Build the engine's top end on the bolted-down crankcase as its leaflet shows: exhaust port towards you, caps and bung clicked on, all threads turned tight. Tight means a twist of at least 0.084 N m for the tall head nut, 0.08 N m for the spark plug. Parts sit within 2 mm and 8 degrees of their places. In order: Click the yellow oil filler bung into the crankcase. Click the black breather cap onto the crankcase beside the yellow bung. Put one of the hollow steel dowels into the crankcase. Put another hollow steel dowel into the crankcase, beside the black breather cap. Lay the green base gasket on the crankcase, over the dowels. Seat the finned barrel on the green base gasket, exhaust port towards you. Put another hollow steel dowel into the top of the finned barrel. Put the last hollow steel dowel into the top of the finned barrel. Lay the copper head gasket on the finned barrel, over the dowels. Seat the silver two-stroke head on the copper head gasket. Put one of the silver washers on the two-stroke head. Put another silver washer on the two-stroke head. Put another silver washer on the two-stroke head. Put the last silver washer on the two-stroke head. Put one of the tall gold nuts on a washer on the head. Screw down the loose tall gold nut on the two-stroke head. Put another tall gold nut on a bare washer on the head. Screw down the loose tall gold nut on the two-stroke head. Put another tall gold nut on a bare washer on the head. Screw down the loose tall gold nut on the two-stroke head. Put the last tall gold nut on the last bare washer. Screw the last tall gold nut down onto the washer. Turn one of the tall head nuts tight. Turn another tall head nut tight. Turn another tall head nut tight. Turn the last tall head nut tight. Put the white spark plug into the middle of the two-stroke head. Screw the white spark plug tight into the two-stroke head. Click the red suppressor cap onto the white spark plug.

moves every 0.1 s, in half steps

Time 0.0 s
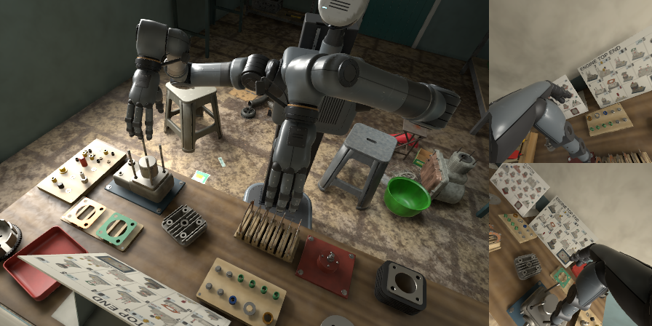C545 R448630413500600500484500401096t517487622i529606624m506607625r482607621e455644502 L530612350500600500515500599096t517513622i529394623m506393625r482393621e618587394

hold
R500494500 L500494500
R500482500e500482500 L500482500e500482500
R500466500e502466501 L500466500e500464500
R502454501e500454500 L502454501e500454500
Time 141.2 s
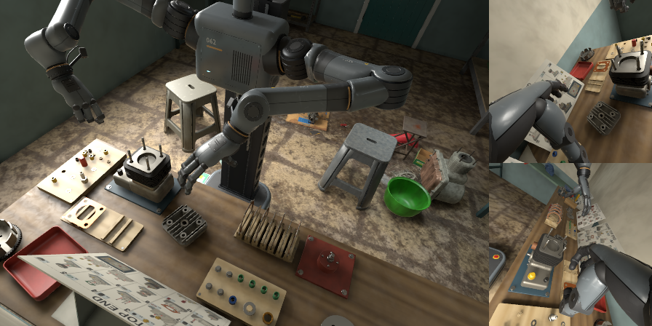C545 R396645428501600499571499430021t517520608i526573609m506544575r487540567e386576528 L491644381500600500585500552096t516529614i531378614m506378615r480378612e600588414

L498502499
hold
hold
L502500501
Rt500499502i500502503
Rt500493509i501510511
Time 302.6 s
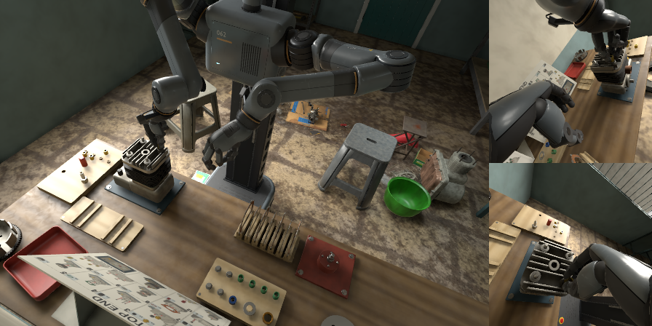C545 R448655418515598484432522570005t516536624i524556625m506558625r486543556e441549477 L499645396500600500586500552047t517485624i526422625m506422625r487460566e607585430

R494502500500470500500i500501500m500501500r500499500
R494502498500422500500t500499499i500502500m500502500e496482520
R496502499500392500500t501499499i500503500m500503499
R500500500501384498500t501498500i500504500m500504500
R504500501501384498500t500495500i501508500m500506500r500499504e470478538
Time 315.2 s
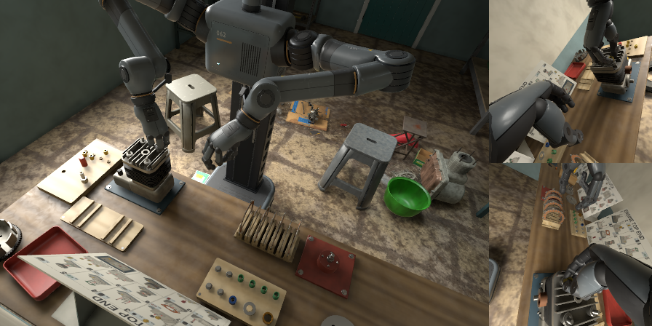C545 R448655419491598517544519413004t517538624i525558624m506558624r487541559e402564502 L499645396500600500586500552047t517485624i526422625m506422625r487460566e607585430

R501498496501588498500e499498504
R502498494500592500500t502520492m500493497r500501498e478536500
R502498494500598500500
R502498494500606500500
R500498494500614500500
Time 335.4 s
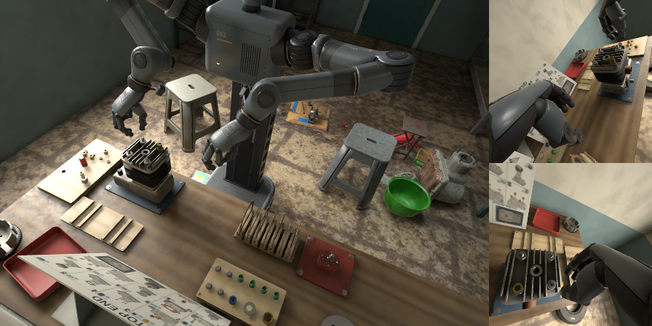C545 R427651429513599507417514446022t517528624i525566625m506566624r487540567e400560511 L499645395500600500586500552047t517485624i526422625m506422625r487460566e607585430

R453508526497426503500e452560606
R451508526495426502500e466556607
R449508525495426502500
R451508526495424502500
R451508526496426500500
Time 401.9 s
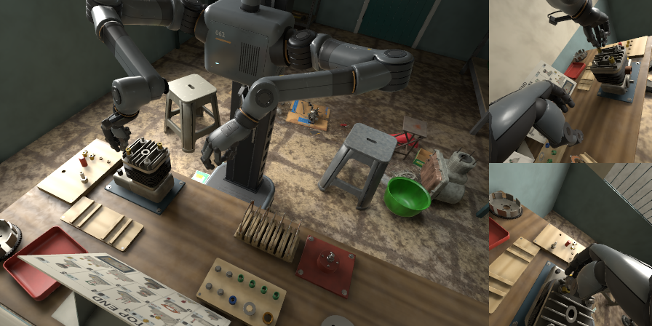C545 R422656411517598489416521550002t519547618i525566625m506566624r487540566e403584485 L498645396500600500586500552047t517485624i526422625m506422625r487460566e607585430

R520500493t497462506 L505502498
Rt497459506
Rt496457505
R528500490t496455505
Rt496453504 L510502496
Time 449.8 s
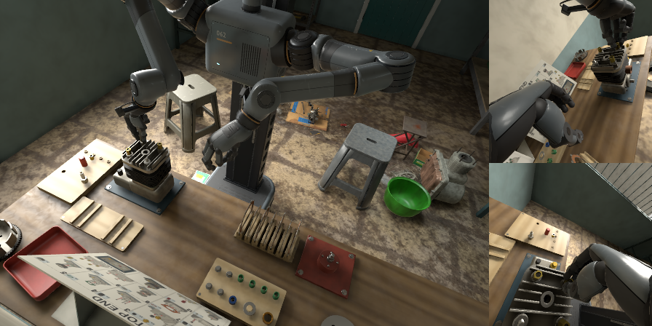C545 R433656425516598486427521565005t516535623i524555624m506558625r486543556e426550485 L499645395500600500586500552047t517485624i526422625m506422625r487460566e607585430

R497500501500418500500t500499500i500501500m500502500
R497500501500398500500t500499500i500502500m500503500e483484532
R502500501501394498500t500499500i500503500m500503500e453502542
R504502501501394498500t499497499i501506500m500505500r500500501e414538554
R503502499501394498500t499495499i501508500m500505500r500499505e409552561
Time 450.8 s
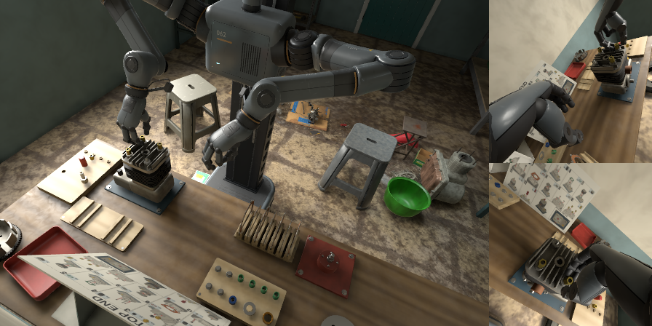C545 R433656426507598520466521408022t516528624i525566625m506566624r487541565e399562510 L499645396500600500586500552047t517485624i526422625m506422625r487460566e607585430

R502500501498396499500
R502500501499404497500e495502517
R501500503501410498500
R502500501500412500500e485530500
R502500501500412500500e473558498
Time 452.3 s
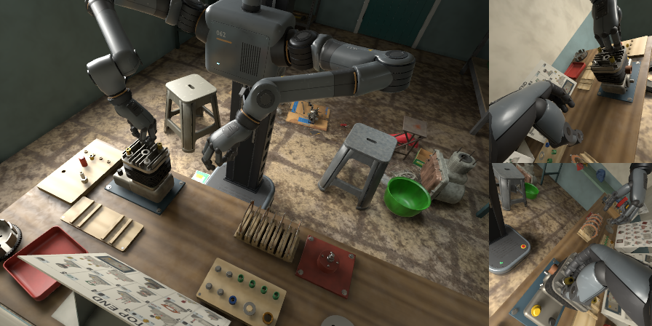C545 R432656426481598507591521464018t516529624i525563625m506564625r487540567e394576508 L499645395500600500586500552047t517485624i526422625m506422625r487460566e607585430

Ri499493500m500495500
R502500501500502500500t500505500i499493499m500495500
Rt500505500i499493500m500500499
R500500500500508500500t500505500i500498500m500501500
R498500499499544502500t501501499i500498499m500498499
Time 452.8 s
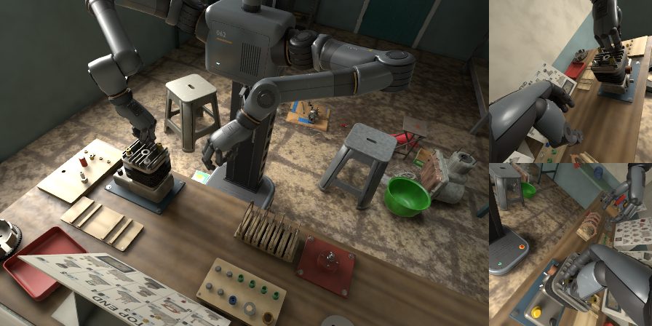C545 R433656426481598508590521461008t516535624i524557626m506562624r487540567e394575508 L499645395500600500586500552047t517485624i526422625m506422625r487460566e607585430

R496502499499584502500t502515494i499491496m500491497r500500499
R496500499498596499500t504526488i499485493m500485494r500500497e502474533
R497500497498594499500t505535482i498480491m500480491
R497500497499590502500m500480490r500500497
R494498498499592502500r500500497
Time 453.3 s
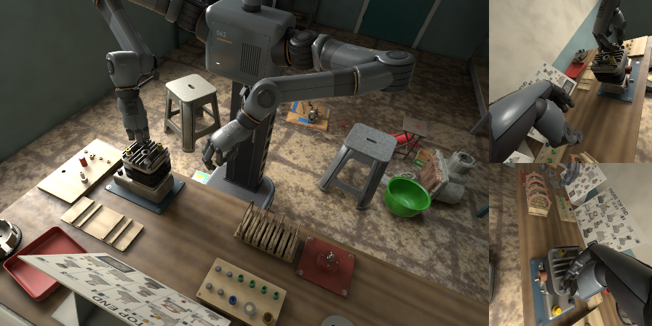C545 R433656426494598520525521405004t516537623i524555624m506561625r487541563e394571515 L499645395500600500586500552047t517485624i526422625m506422625r487460566e607585430

R494498498500594500500r500500497e495512502
R494498498500600500500r500500497
R492498499500606500500
R492498499500610500500r500501497
R491498501500612500500e519490447
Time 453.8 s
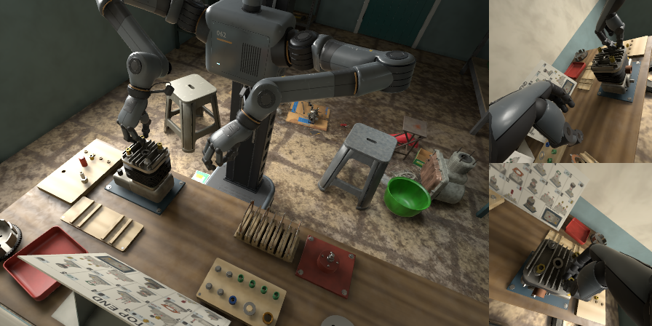C545 R433657425514598515436521426003t516537623i524554624m506560625r487541559e394573510 L499645395500600500586500552047t517485624i526422625m506422625r487460566e607585430

R492498503502610501500e526486441
R492498503502610501500i499483492r500501498
R491498505502610501500
R493498506502610501500e530492447
R494498509503610499500t508535482i499486493m500480489e532488452
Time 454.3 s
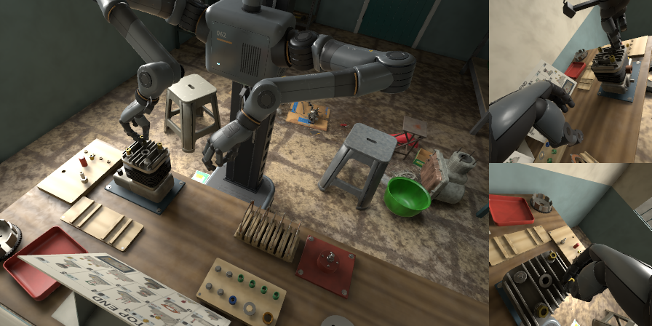C545 R433657424520598495404521517002t512537623i524550623m506561625r486542556e401571495 L499645395500600500586500552047t517485624i526422625m506422625r487460566e607585430

R496498509503598499500i499489495r500501500e527490464
R496498509503556499500t512535482i499491496e514494482
R497496507501518498500
Rt514535481i499493496m500479488
hold
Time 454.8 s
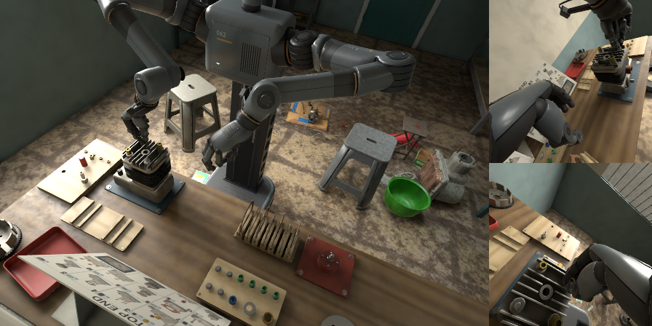C545 R433657425518598489416521549001t512537623i524549622m506561625r486543556e405570490 L499645395500600500586500552047t517485624i526422625m506422625r487460566e607585430

Rt509524490i500495498m500485493
Rt501506499i500499500m500496499
Rt499499500i500501500m500501500
Rt499499500i500501500m500502500
R499498508t501499499i500502500m500503500
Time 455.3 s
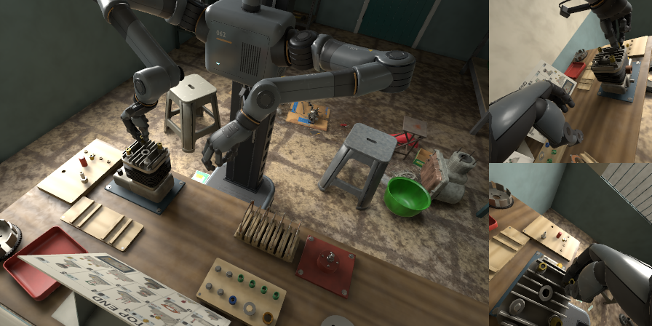C545 R432657425518598489416521549005t510534623i524549622m506562625r486543556e405569490 L499645395500600500586500552047t517485624i526422625m506422625r487460566e607585430

Rt501499499i500503500m500503500
Rt503495500i501512502m500506500r500499502
Rt505494500i502517502r500499505
Rt506495501i502520503m500502500r500499505
Rt504498500i501510501m500498499r500499505
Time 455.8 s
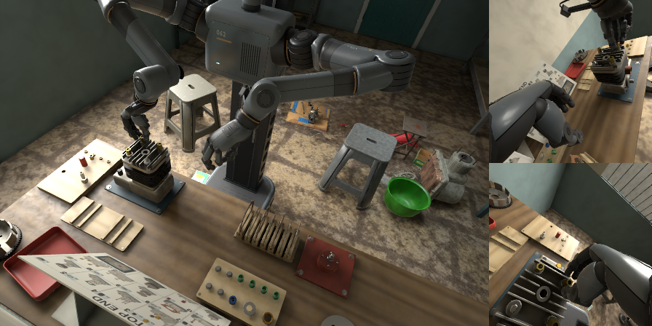C545 R432656426518598489416521550022t515527623i525565624m506568625r487542561e405569490 L498645396500600500586500551047t517485624i526422625m506422625r487460566e607585430

Ri500502501r500499505
Rt500501500i500497500r500499504
R501500498r500499503 L503500499
hold
R499500502 L499500502
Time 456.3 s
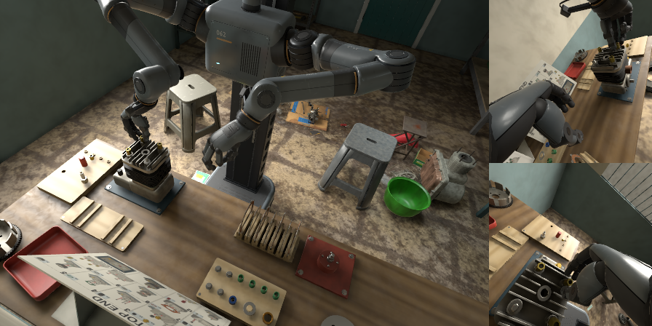C545 R432656425518598489416521550021t517528623i525566625m506565624r487540566e405569490 L499645395500600500586500552047t517485624i526422625m506422625r487460566e607585430

R499500502
hold
R500496500m500501500
R500482500
R497472501
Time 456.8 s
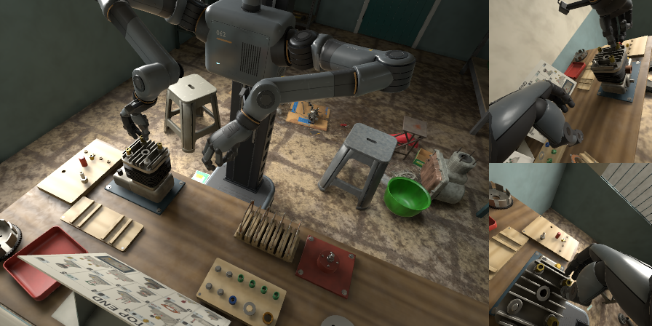C545 R432654425518598489416522549022t517528623i525566625m506566624r487540566e405569491 L499645395500600500586500552047t517485624i526422625m506422625r487460566e607585430

R489472506501498503500
R473484509501496503500
R449512514503494503500
R429542521504492506500
R414558526503488508500
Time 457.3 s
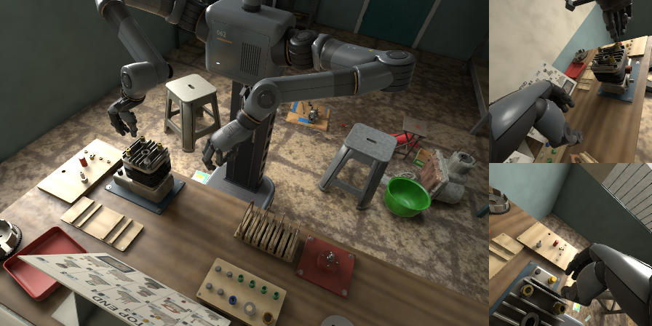C545 R419657430515599492412517545022t517528623i525566625m506566624r487540566e401570496 L499645395500600500586500552047t517485624i526422625m506422625r487460566e607585430

R407562528503488510500e477522532
R404564531504488510500e480520529
R405564529504486510500
R403566528503486510500
R405566529503488510500
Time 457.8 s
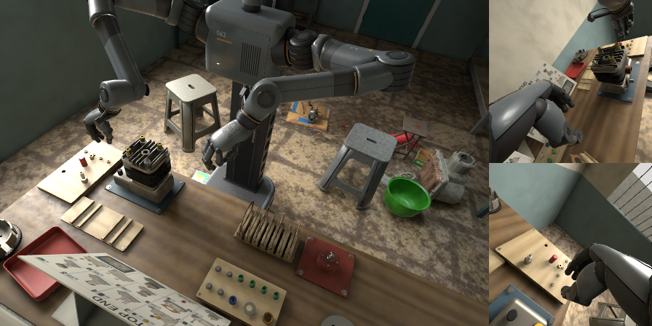C545 R393675438507600498406507534022t517528623i525566625m506566624r487540566e395577505 L499645395500600500586500552047t517485624i526422625m506422625r487460566e607585430

R406564529503488510500
R417558525501490509500e481540525
R441552518500492506500
R464546509498496506500
R485540505499498504500
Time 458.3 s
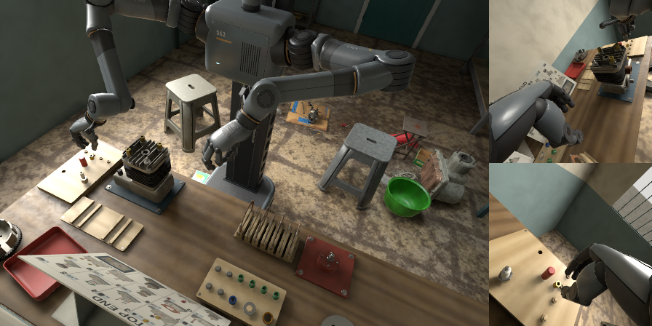C545 R375690444501600500404501527022t516528623i525566625m506566624r487540566e391586509 L499645396500600500586500552047t517485624i526422625m506422625r487460566e607585430

R498528499
R501514498
hold
hold
R496510499
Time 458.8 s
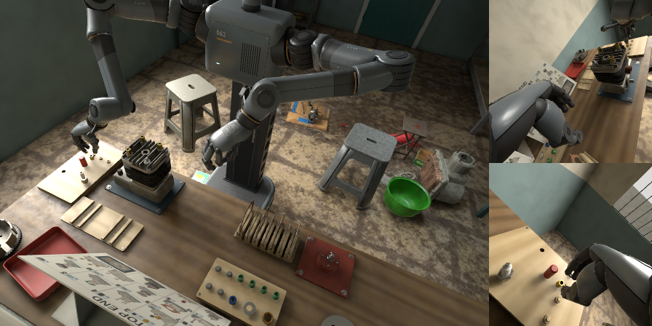C545 R376692444500600500404501527022t516528623i525566625m506566624r487540566e391588508 L499645395500600500586500552047t517485624i526422625m506422625r487460566e607585430

R494522498
R495526496
R497528497e498528495
R498526499e498526499
R499522502
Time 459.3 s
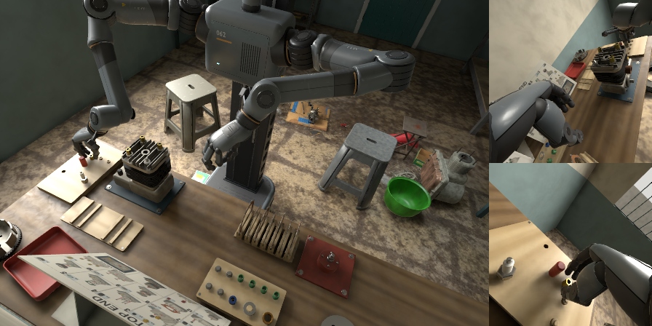C545 R374699443500600500404500527022t516528623i525566625m506566624r487540566e391593506 L499645395500600500586500552047t517485624i526422625m506422625r487460566e607585430

R500510500
hold
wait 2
Rt500502500i500497500m500498500
R501502503t500504500i500495500m500496500
Rt500504500
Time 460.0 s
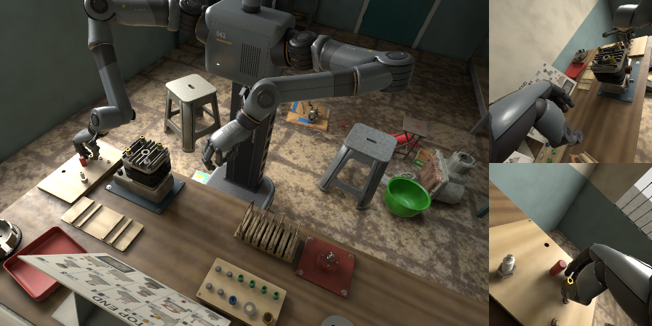C545 R374701443500600500404500527017t517530623i525563625m506564624r487540566e391594505 L499645395500600500586500552047t517485624i526422625m506422625r487460566e607586430

Rt500504500i500495500m500496500
Rt500504500i500495500m500501500
Rt500504500i500495500m500501500
Rt500504500i499495500
Rt500504500i499494500
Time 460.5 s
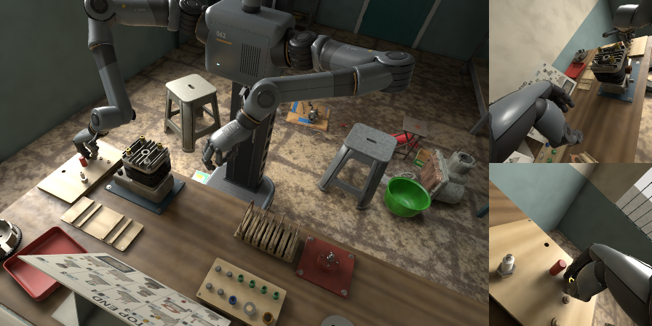C545 R374701443500600500404500527008t517535623i524556625m506564625r487540566e391594506 L499645395500600500586500552047t517485624i526422625m506422625r487460566e607586430

Rt500504500
Rt500504500
Rt501502499i500497499m500498500
Rt501506498i500496498m500497499r500500498
R500498500t501505498r500500497
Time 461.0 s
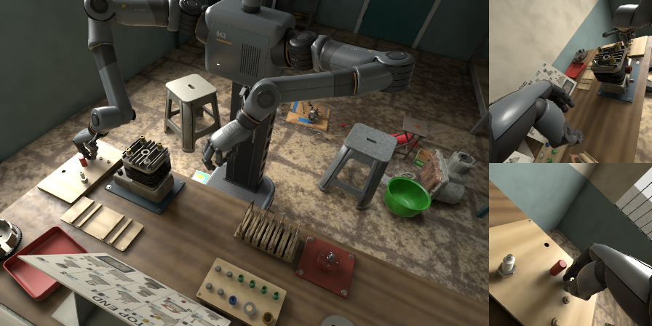C545 R374701443500600500404500527002t517539623i524551624m506564625r487540565e391594505 L499645395500600500586500552047t517485624i526422625m506422625r487460566e607586430

R500486500t500505498m500497498
R500472500t500503499m500498499r500500497
R500458500m500497499r500500497
R500450500500498500500m500498500
R504448500500488500500r500501497
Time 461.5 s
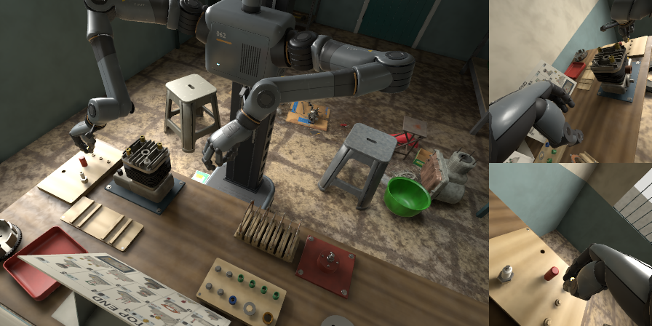C545 R375691443500600499403501525002t517539623i524551624m506563624r487540561e390590509 L499645395500600500586500552047t517485624i526422625m506422625r487460566e607586430

R505446498502476501500t501504499
R509442495502458501500e496468543
R514438493500440500500r500501499e496466559
R518438492500428500500m500497499e498468575
R519438490501426498500t500505498i500497499r500501499
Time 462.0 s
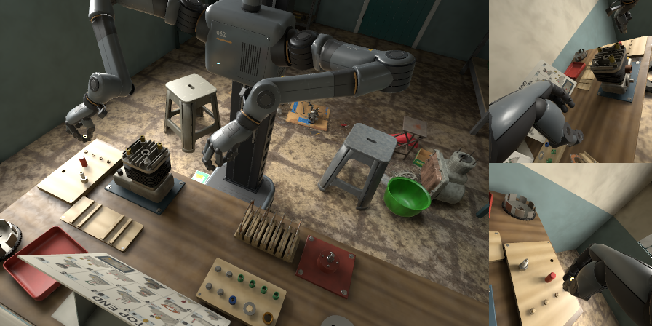C545 R378675441500600501403500474001t517539623i524551624m506563625r487542559e389582523 L499645396500600500586500552047t517485624i526422625m506422625r487460566e607585430

R520438488501424498500t500507498i500496499m500496499r500501499
R518438488500424500500t501508497m500496498r500500498
R520442487500422500500t501509497i500495498m500495498
R525448486501420498500t501510497r500500499
R527454485501420498500m500495498
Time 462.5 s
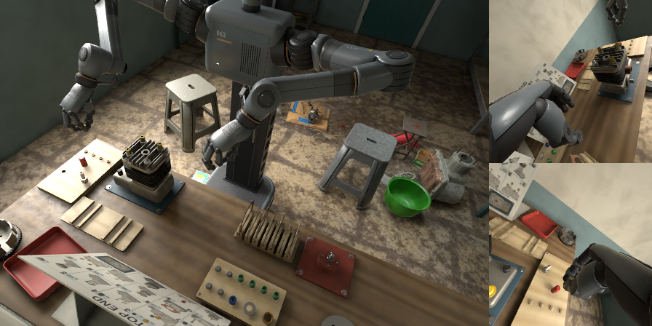C545 R383660438499600501440500420000t517540623i524551624m506563624r486542557e392579542 L499645396500600500586500552047t517485624i526422625m506422625r487460566e607585430

R530464484501422498500i500495498
R532472480499426497500t501510496m500494498
R532478480501430498500e502482484
R532484480503430499500
R534488479503428499500
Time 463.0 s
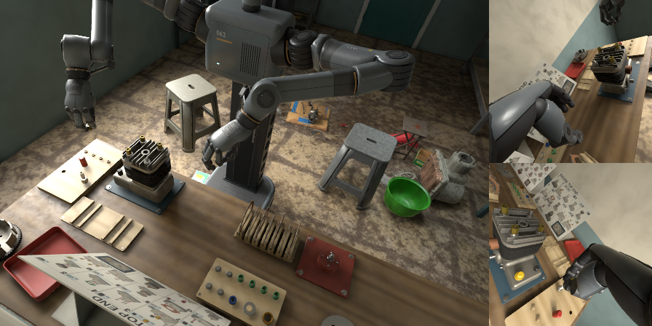C545 R392653433499600501505501400000t517540622i524551624m506563624r486543557e393575541 L499645396500600500586500552047t517485624i526422625m506422625r487460566e607585430

R539492479501426498500 L500500500
R541492478501424498500
R544494477501422498500
R546496475501422498500
R545498475501422498500e502510419
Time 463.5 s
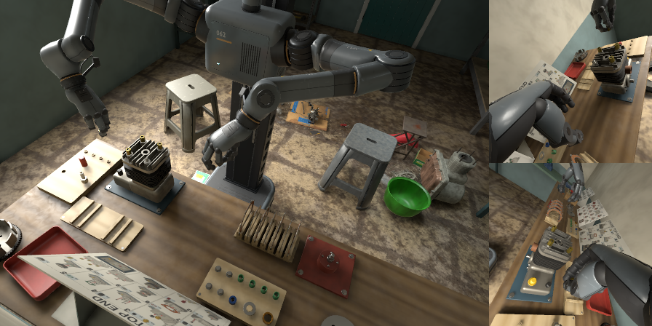C545 R404651425499600500574501433000t517540622i524551624m506563624r486543557e391575525 L499645396500600500586500552047t517485624i526422625m506422625r487460566e607585430

R542496476503424499500e506514414
R542496476503424499500e511518412
R542498476501424498500e518518410
R542496476501424498500e525520411
R542496476502426501500e532520414
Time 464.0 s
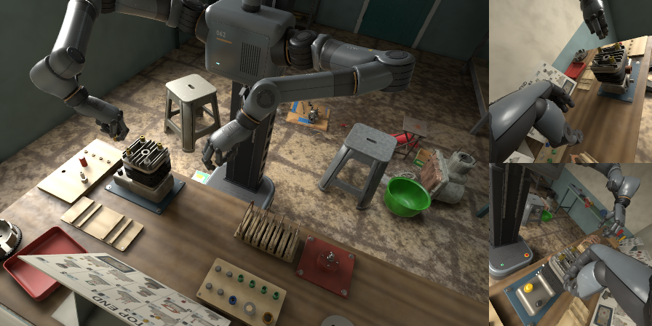C545 R415650418500600500600500499000t517540622i524551624m506563624r486543557e395580501 L499645395500600500586500552047t517485624i526422625m506422625r487460566e607585430

R542496476500424500500e538520414
R542494476500424500500e546516417
R540496475502424501500e553518420
R541496473502424501500e560518425
R543496474500426500500e562514432
